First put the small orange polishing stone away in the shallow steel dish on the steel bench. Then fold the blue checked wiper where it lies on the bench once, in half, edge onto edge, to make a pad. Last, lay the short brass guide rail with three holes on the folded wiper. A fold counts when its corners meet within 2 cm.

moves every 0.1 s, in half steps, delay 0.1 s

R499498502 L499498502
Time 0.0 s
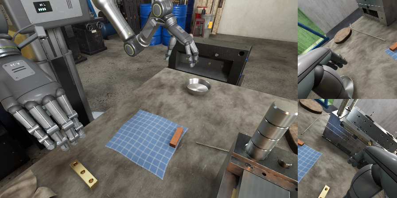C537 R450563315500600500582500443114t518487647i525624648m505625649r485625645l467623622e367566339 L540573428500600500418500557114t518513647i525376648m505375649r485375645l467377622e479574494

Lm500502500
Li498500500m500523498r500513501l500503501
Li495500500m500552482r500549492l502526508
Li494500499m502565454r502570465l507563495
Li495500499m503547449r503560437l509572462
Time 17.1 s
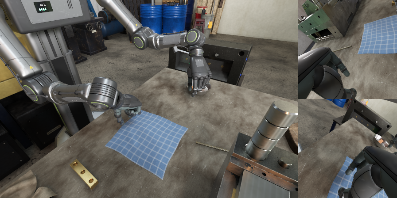C537 R476614371494600504552500586022t517528648i518583649m508552589r488547579l475546571e396576379 L552603400502600500494500600020t518471648i518418649m508448588r488452578l475454571e492560482

L429498386498532470500
L429498386498532470500
L429498386495532471500
L428498388494532472500
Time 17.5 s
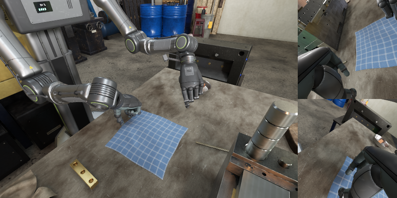C537 R476614371494600504552500586022t517528648i518583649m508552589r488547579l475546571e396576379 L542603380519598498513500599021t518471648i518418649m508448588r488452578l475454571e482561468

L430498389493532471500
L431500390492532473500t500501500
L434506394490532472500i499499500
L436518400489532473500
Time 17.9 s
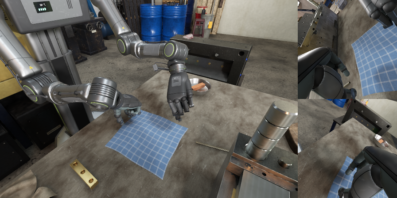C537 R476614371494600504552500586022t517528648i518583649m508552589r488547579l475546571e396576379 L531603360533594489532500595021t517472648i518417649m508448588r488452578l475454571e474558456

L442538414489532473500i500499500
L452554427488530475500
L464556450489524481500
L475546469490516486500
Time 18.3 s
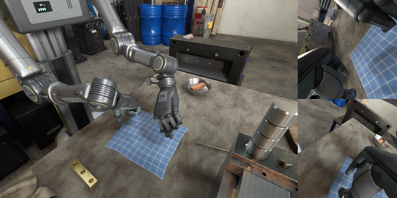C537 R476614371494600504552500586022t517528648i518583649m508552589r488547579l475546571e396576379 L523611346543587477548499588022t517472648i518417649m508448588r488452578l475454571e468556449

L487526487
L495512497497504498500
hold
hold
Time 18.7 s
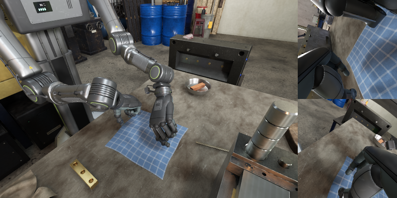C537 R476614371494600504552500586022t517528648i518583649m508552589r488547579l475546571e396576379 L522615343545585473551500586022t517472648i518417649m508448588r488452578l475454571e468555448

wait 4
L499498504
hold
hold
hold
R501506503 L499504504
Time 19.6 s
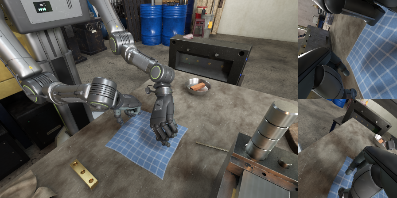C537 R476614371494600504552500586022t517528648i518583649m508552589r488547579l475546571e396576379 L522615343545585473551500586022t517472648i518417649m508448588r488452578l475454571e468555448

R501514503 L498512506
R501528506 L498526506
R501538506 L499536504498502499500
R499540504 L499538504
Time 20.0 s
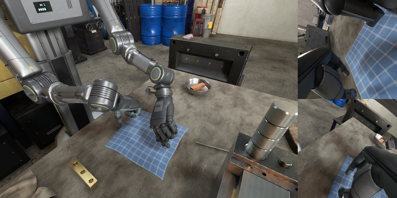C537 R477617371494600504552500586022t517528648i518583649m508552589r488547579l475546571e396576380 L522618344545585473551500586022t517472648i518417649m508448588r488452578l475454571e469555448

R501534503 L499534504
R499524502 L499524504500500500500
R499514502 L498512503
L497506505
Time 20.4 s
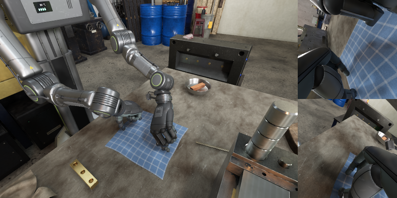C537 R477623372494600504552500586022t517528648i518583649m508552589r488547579l475546571e396576380 L522623344545585472552500585022t517472648i518417649m508448588r488452578l475454571e470553447

hold
Lt502500499
Rt501502500i500499500 Lt502498499i500502500
Rt501506499i501495499m500500499l500500499 Lt502494499i501504499
Rt502520495i503481495m500500497r500501497l500500497 Lt502485497i502513497m500500497r500500497l500499498
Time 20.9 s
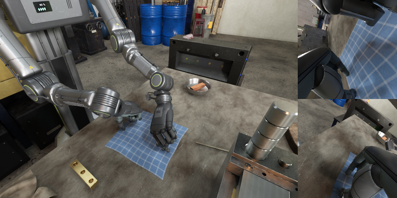C537 R477623372494600504552500586020t518529648i518582649m508552588r488547579l475546571e396576380 L522623344545585472552501585021t517471648i518417649m508448588r488452578l475454571e470552446

R499506502t503532490i504469490m500500496r500500496l501500497 Lt503475493i504523493m500500496l501500497
Rt503530489i504472489m500500496l501501497 Lt503472491i504527491r500500496
R499500502t501515496i502487496m500500496r500500497l501501497 Lt502485496i502515496m500500496r500500497l501499497
Rt501507499i501495499m500500496r500500497l501501497 Lt500499501i500501501m500500496r500500497l501499497
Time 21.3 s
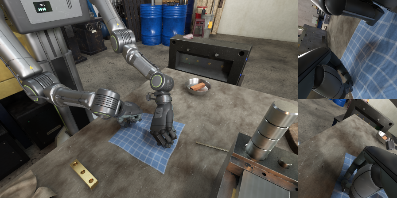C537 R477624371494600504552500586000t519547644i520564644m508552584r488548575l475547567e396577380 L522624344545585472552500585000t519450642i520437644m508448584r488452574l475453567e470553446

Rt500505499i500496499m500500498 Lt500501501i500499501m500500498l500500498
Rt499497501i499503501m500500502r500500501l501499501 Lt500507503i499493503m499500502r500500501l501500502
Rt499489503i498510503m500499504r499501504l500499504 Lt499513504i498487504r500500502l500500504
Rt499486504i498513504m500499505r500500505l500499505 Lt499515504i497485504m500500503r500500502l500500504
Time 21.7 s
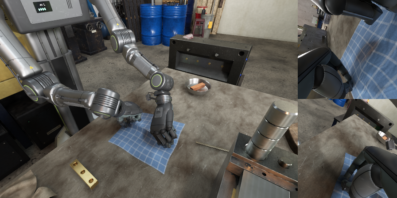C537 R477624372494600504552500586000t519546645i519567646m508551584r489548575l475547567e396577380 L522624344545585472552500585000t518455645i520434646m507448583r489452574l476453568e470553447

Rt499485504i498513504m500500503r500501504l500500503 Lt500514503i498485504m500500503r500500502
Rt499487503i498511503m500500503r500500502l500500502 Lt501511502i498488503m500500503r500500502l500500502
Rt499489502i499509502m499501502 Lt501508501i498490502m500500503r500500502
Ri499508501 Lr500500503l500500501
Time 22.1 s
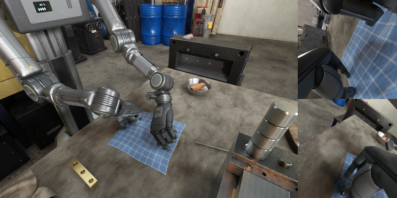C537 R477623372494600504552500586015t518532648i518578650m508551588r488548578l475547571e396576380 L522623344545585472552500585016t517469648i518421649m508448587r489452577l475453571e470552447

Lt502504500i499494501
Rt500496500 Lt502502500
Rt501506499i501494499m500500499 Lt501498500i500501500
Rt501516496i502485496m500500497r500500497l500500498 Lt502483497i502516496m500500498r499500498l500500499
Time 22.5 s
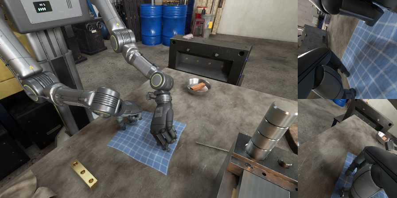C537 R477623372494600504552500586019t518530648i518580650m507552589r488548579l475547571e396576380 L522623344545585472552500585019t517471648i517420650m508448588r489452579l475453571e470552447

Rt503527493i504474492m500500496r500500496l501500497 Lt504467490i506531489m500500496r500500496l500500497
Rt503534488i505469487m500500496 Lt506457482i508541481l501500497
Rt502520492i503481492m500500496r500500496l501501497 Lt504473488i505526488m500500496r500500496l501499497
Rt501513496i501488496m500500496l501501497 Lt499515504i497484505m500500504r500500503l500500502
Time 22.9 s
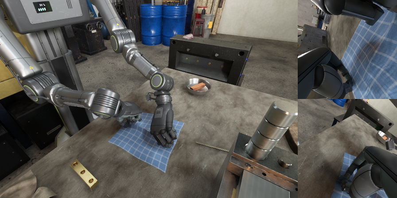C537 R477624371494600504552500586000t519547645i521565646m507552584r488548574l475547568e396577380 L522624343545585472552500585000t518450643i521439644m508448584r489452575l475453568e470553446

Rt500506498i500494498m500500496r500500497 L498500506t500515505i496481506m500500503r500500502l500500502
Rt500503500i500496500m500500496r500501497l500500497 Li496478506l500501503
Rt500502500i500497500m500500498r500500498l500500499 Lt500502501i498493502m499500501r500500501
Rt500498501i500502501m500500502r500500502l501500502 Lt501492499i501506499m500500499r500500499l500500499
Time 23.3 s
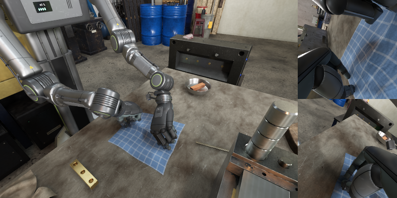C537 R477624372494600504552500586000t519546646i520565647m507552579r489548571l475548564e396577380 L522623344545585472552500586009t517463648i518424649m508448587r489452577l475454570e470553447

Rt500501501m500499508r500500507l500499506 Lt502480494i503519494m500500496r500499497l500500497
Rt500507499i500496499m500500504r499501503l500500503 Lt504469488i506531487r500500496
Rt501508498i501493498m500500498r499501498l500501498 L498504506t504468485i506533484m500500496r500500497l501499497
Rt500506498i501494498m500500496l501501497 Lt503477489i505524488m500500496r499500497l501499497
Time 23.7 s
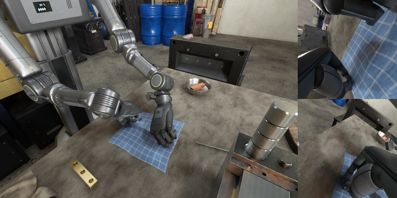C537 R477623372494600504552500586000t519548646i519566648m507552583r488549574l475547567e396577380 L522624343545585472552500585000t519448644i520437646m508448583r489452574l475453567e470552446

Rt501514495i502486495m500500496r500500497l501501497 Lt504473486i506528485r499500497l501499497
Rt502518493i503482493m500500496r500501497l500501497 Lt499509504i498493503m500501506r500500506l500501505
Rt502520492i504481492r500501497 Lt500504502i500496501r500500506
Rm500500497r500501497l500500497 Lt501489496i502510496m500500503r500499503l500500503
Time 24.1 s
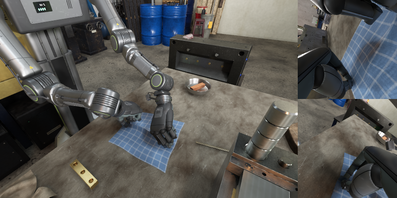C537 R477623372494600504552500586000t519548646i520565648m508552578r488549570l474549563e396577380 L522624344545585472552500585000t518452646i520436647m508449586r488452577l475454570e470552446

Rt501518493i502483493m500501497r500501497l500501497 Lt500505502i499495503m499499502r500500502l500500501
Rt502528487i502473486l500501498 Lt500504502i499496503
Rt503535482i504467481r500502498 L498504506i499497502
Rt505536481i507466480 Lt501492498i501503499m501500500r500500499
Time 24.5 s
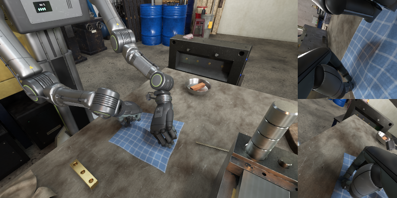C537 R477623372494600504552500586000t519548646i520565648m508553575r488550567l474550561e396577380 L522623344545585472552500585000t518454647i520436648m507448588r488452579l474454570e470552446

R500504500 Lt502480493i503515494m500500496r500500497l501499497
Ri507465480m500500499 Lt503473489i504522490r500500496
Ri507466481 Lt502479491i503519491m500500496r500500496l501499497
Lt503481492i503518492m500500496r500500497l501500497
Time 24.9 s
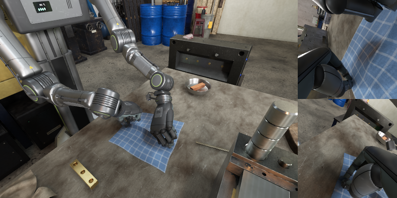C537 R477623372494600504552500586000t519549646i520565648m508553575r488551567l474550561e396576380 L522623343545585472552500585000t518449646i521437648m507448584r489452575l475453567e470552446

Rt505536481i507465480 Lt500504502i498496502m500500504r500500504l500501503
Lt499500502i497499502l500501504
Lt499499501
Lt500495500i499502501m500500502
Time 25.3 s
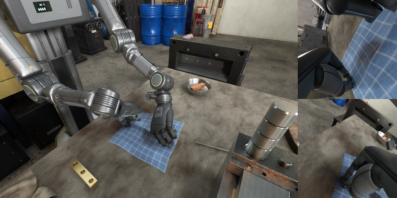C537 R477623372494600504552500586000t519549646i520565648m508553575r488551567l474550561e396576380 L522623344545585472552501585000t517452649i520438649m507448588r489452578l475454570e470552446

Lt501493499i501503500
Li501504499
Lt502488496i502508497r500500499
Lt503471488i504524489m500500497r500500497l500499498
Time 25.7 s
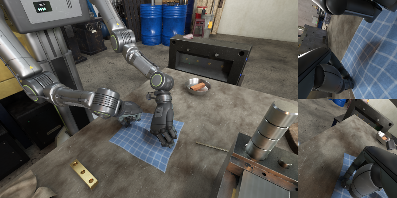C537 R477623372494600504552500586000t519549646i520565648m508553575r488551567l474550561e396576380 L522623344545585472552501585000t517452649i520439649m507448588r489452579l475454571e470552446

Lt506457478i508538479m500500496r500500496l501500497
Lt507455475i509542475l501500497
Li508542475m500500496r500500496l501499497
Li509541475m500500496l501500497
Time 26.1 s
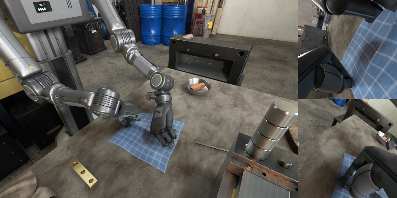C537 R477623372494600504552500586000t519549646i520565648m508553575r488551567l474550561e396576380 L522623343545585472552501585000t515449648i520440649m507448584r489452574l475453567e470552446

Lr500500497l500500497
Lt509457476m500500496r500499497l500500497
Lm500500496r499499497
R499502502 L498506506r499499497l500499497
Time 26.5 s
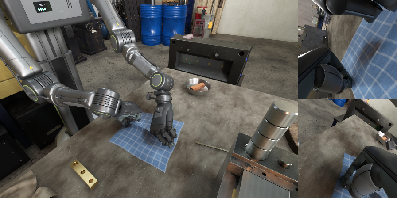C537 R477623372494600504552500586000t519549646i520565648m508553575r488551567l474550561e396576380 L522623343545585472552501585000t514449648i520439649m507448579r489452570l475453563e470552446

R499498502 L498502506m500500497r499499497
R499492502 L498494506m500499497l500499498
R499480502 L498482506r500498498l500499499
R499468502 L498470506l500499499
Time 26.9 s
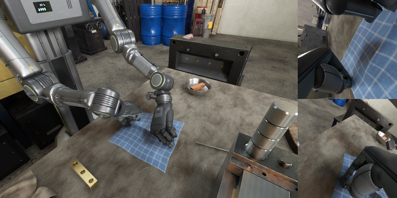C537 R477623371494600504552500586000t519549646i520565648m508553575r488551567l474550561e396577380 L522623344545585472552500585000t514448648i520439649m507447575r488451567l474451561e470553447

R499458502 L497454505m500499499r500498499l500499499
R499454502 L497452505
R499460502 L498460503
R499470502 L499470502t505487495i503513495m500500501l501500501
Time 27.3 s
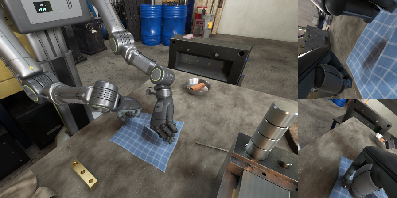C537 R477616371494600504552500586000t519549646i520565648m508553575r488551567l474550561e396576379 L522616344545585472552500585000t514448648i520439649m507446574r488449566l474450560e468556448

Lt504490495i502510496m500499498r500499498l500499499
Lt503493496i501508497m500499497r500499497l500499498
Lt502487494i501512495
L498496503t502489496i501509497m500499497r499499497l500499498
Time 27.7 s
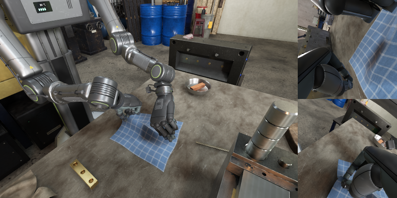C537 R477614371494600504552500586000t519549646i520565648m508553575r488551567l474550561e397576379 L522614344545585473552500585000t516451647i521439649m507445572r488448564l473449559e468556448

Lt501497499i500501500m500500499r499498499l500499499
Lm500501503r500500503l501501502
Lt501498498i500501499m500502506r500501505l502503505
Lm500502507r500502506l502503505
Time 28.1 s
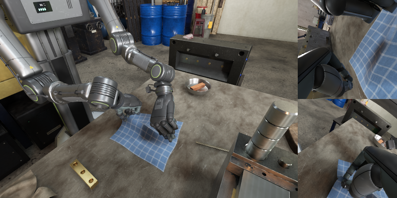C537 R477614371494600504552500586000t519549646i520565648m508553575r488551567l474550561e397576379 L522614344545585473552500585000t516452647i521439650m507446574r488449566l474450560e468556448

Lm500501506r500502504l501502504
L498498503m500501504r500501503l501501503
L498498503502498501500i501498501
L498500506502498504500t502496499i501496501m500501502r500501502l501500502
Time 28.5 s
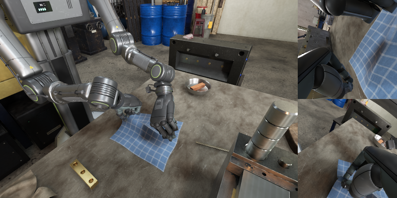C537 R477614371494600504552500586000t519549646i520565648m508553575r488551567l474550561e397576379 L522614344545585473552500586000t515454647i522441649m507448580r488450571l475452564e468556448

L499502509502496504500t501498499i500494501m500500505r500502503l500500502
L501504513503494507500t501505500i499491501m500500507r500501506
L500504514503494507500t500504500i499490502m500500507r500501506l500500502
L502504516504494508500t501504500i500490501r500499504l500500502
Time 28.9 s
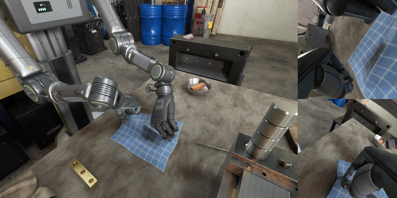C537 R477614371494600504552500586000t519549646i520565648m508553575r488551567l474550561e397576379 L522615345543587476549500587000t516457647i522437650m507448587r488452577l474452567e468556449

L500504514504494508500t501500500i499494500r500500502l500500502
L503504514504494508500t501502500i498491500l500500502
L501504513504494508500t501499501i498494500
L501504513503494507500t500502501i498495499l501500502
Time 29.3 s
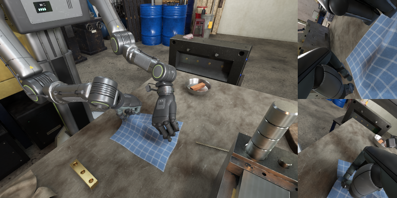C537 R477614371494600504552500586000t519549646i520565648m508553575r488551567l474550561e397576379 L523616348539590479546500589001t517458647i520431651m507448589r488452579l474452569e470555449

L501504513503494507500t500501501i499499499l501501501
L499508512504494505500t500504500i499496499
L499512509502496504500t501501500i500499500l500501501
L498516506t501503500i499496500
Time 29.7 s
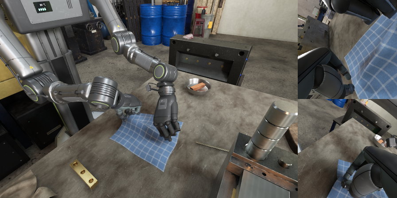C537 R477614371494600504552500586000t519549646i520565648m508553575r488551567l474550561e397576379 L523618349537591482543500590005t517461648i519428649m507448589r488452579l475453570e470555449

L498518506t500501500i499498500
L498520503t500505500i499495500
L498520503t500507500i499492500
L498516503t500510500i499489500
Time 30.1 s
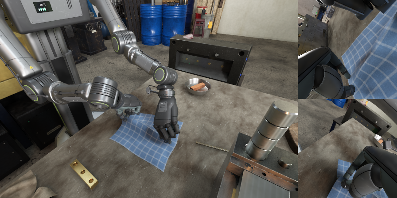C537 R477614371494600504552500586000t519549646i520565648m508553575r488551567l474550561e397576379 L523622349537591482543500590011t518465648i518424649m507448589r488452579l474454571e471554449

L498512503
L498506503i500495500
hold
hold
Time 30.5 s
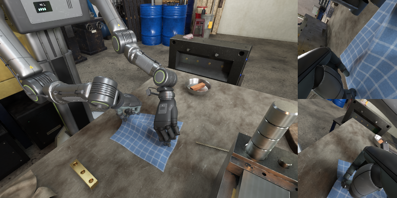C537 R477614372494600504552500586000t519549646i520565648m508553575r488551567l474550561e397576379 L523623349537591482543500590021t517471648i518418649m507448589r488452579l474454571e471554449

Lt501500500i500499500
L497504505502500501500t501495499i501505499m500500499
Lt502484497i502515497m500500496r500500497l501499497
Lt503473493i504526492r500500496
L497504505t503472491i504528490m500500496
Li503518493m500500496r500500496l501500497
